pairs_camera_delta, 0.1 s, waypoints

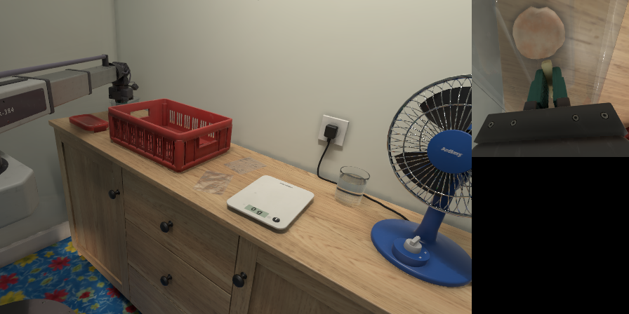R -543 -227 1384, -10 91 40, 98 17 -12, 11. Base. Camera 427, 10 -91 -40

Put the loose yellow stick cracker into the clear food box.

position x=+0 y=+2 z=+1 grip=+22 | base forward=+0 left=+0 turn_left=+0.0
